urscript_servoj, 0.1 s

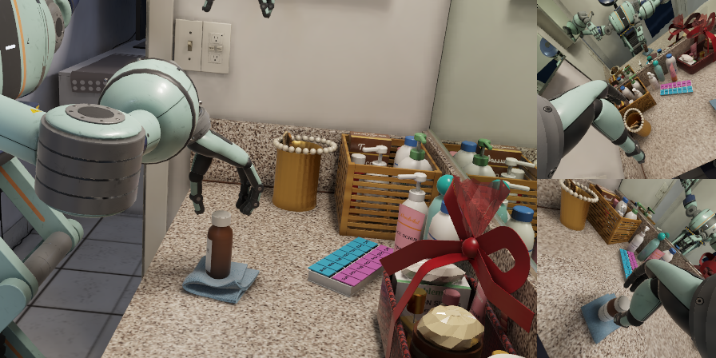R joints 82 30 -88 126 -133 80 -107, 454 3 143, 1 1 -100, 90 43 1, 55, tips 15 12 124, 21 82 125, 4 82 125, -13 82 122. L joints 3 117 31 120 106 -73 43, 427 329 428, 0 0 -100, -100 0 0, 96, tips 15 12 123, 21 -106 124, 4 -106 125, -13 -107 122. Torso joints 363. Camera 553 -935 514, -3 95 -32, 100 6 8
servoj([1.4325, 0.5192, -1.5284, 2.1961, -2.3158, 1.4038, -1.8736]) # right
rq_move(108) # right
set_thumb([0.015, 0.012, 0.124]) # right
set_index([0.021, 0.082, 0.125]) # right
set_middle([0.004, 0.082, 0.125]) # right
set_ring([-0.013, 0.082, 0.122]) # right
servoj([0.0451, 2.0498, 0.5351, 2.0927, 1.8499, -1.2704, 0.7420]) # left
rq_move(0) # left
set_thumb([0.015, 0.012, 0.123]) # left
set_index([0.021, -0.106, 0.124]) # left
set_middle([0.004, -0.106, 0.125]) # left
set_ring([-0.013, -0.107, 0.122]) # left
set_torso([0.363])

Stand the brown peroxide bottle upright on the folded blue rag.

servoj([1.4921, 0.5209, -1.4803, 2.2126, -2.2262, 1.4399, -1.8813]) # right
rq_move(107) # right
set_middle([0.004, 0.083, 0.125]) # right
set_ring([-0.013, 0.083, 0.122]) # right
